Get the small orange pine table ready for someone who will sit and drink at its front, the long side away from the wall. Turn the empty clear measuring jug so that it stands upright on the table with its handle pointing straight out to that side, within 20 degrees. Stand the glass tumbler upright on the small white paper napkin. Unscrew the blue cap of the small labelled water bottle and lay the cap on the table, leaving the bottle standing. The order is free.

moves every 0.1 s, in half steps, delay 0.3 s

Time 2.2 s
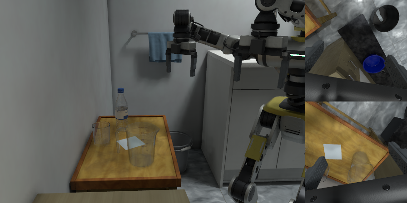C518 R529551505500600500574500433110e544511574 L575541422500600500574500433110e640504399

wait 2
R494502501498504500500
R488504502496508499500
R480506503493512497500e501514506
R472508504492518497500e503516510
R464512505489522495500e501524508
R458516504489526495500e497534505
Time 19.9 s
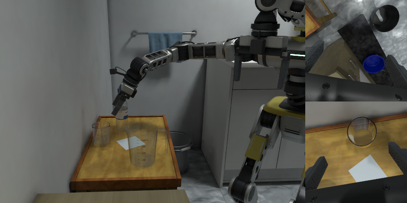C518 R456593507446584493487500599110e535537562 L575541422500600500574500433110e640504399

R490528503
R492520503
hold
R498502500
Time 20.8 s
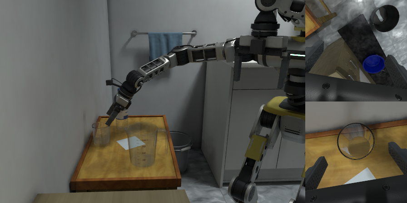C518 R450603509443582492486500599110e534540559 L575541422500600500574500433110e640504399

R484522498
R479528497
R479534497
R477532495
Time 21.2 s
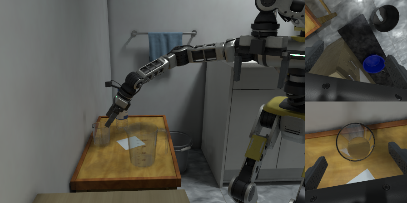C518 R449606509443582493486499599110e533540558 L575541422500600500574500433110e640504399

R477530495
R477532497
R479532497
R479530497
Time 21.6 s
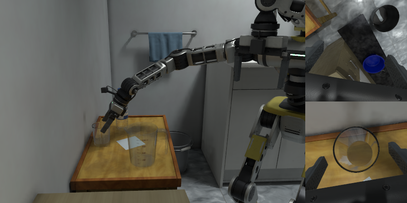C518 R444612508443582493486500599110e532544552 L575541422500600500574500433110e640504399

R484524498
R488518500
hold
R498502500
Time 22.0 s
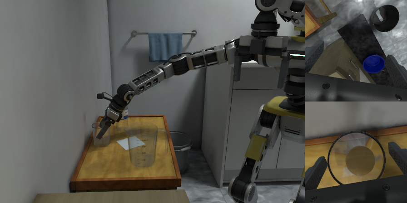C518 R439620507443582492486500599110e531549542 L575541422500600500574500433110e640504399

hold
hold
R500500500500500500494
hold
R500500500500500500494
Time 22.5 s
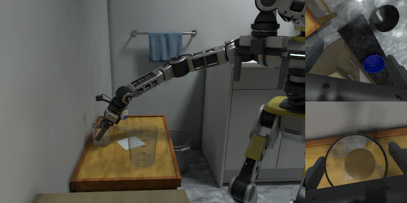C518 R439621507443582493486499599110e531550540 L575541422500600500574500433110e640504399

hold
R500500500500500500494
hold
R500500500500500500494
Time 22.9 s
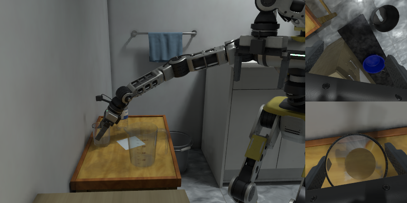C518 R439621507443582493486499599098e531550540 L575541422500600500574500433110e640504399

hold
R500500500500500500494
hold
R500500500500500500494
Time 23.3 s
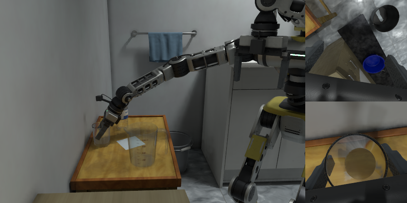C518 R439621507443582493486499599086e531550540 L575541422500600500574500433110e640504399

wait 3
R500496498500500500494
R502490498
R502482500
R506474501
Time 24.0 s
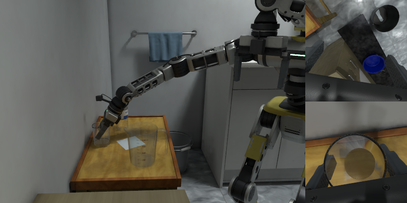C518 R439621507443582492486500599079e531550540 L575541422500600500574500433110e640504399

R514472502
R522470501
R530474500
R535478501
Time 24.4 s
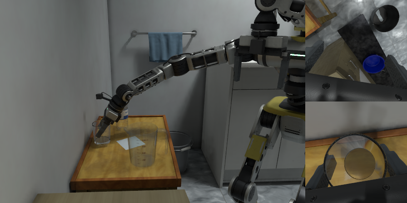C518 R439618507443582493486500599079e531548543 L574541422500600500574500433110e640504399

R537486503
R537490503
R536494501
R536494501
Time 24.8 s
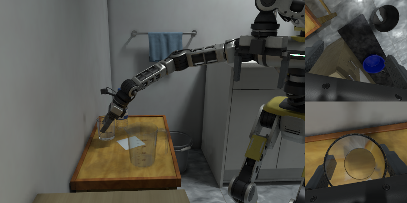C518 R445612507443582493486499599079e532544551 L574541422500600500574500433110e640504399

R539496503
R539498503
R539500503
R538502501
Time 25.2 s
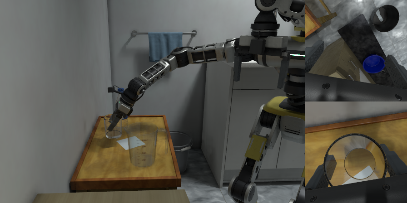C518 R453611508443582492486500599079e534541558 L574541422500600500574500433110e640504399

R538506501
R536508501
R535514503
R531518502
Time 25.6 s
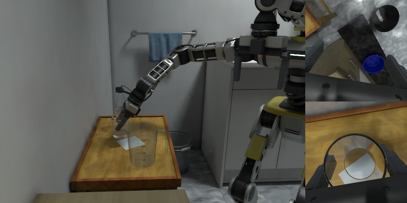C518 R462611508443582492486500599079e536539564 L574541422500600500574500433110e640504399

R522520501
R514520502
R506518501
R502512500
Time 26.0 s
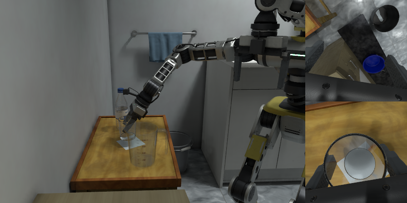C518 R469615508443582492486500599079e537538566 L574541422500600500574500433110e640504399

R500506500
hold
hold
hold
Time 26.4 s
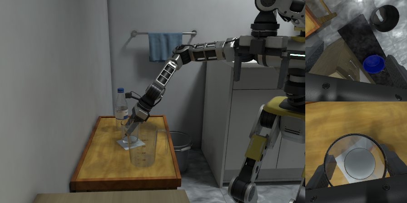C518 R471618509443582492486500599079e537539566 L574541422500600500574500433110e640504399

R502498500
R502502500
R500504500
R500506500
R500504500
R500504502
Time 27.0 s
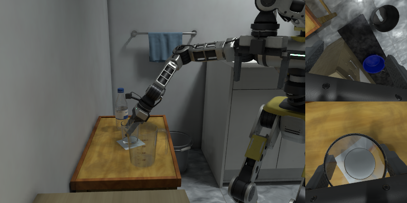C518 R471619509443582492486500599079e537540566 L575541422500600500574500433110e640504399

R500504500
R500506500
R500498500
hold
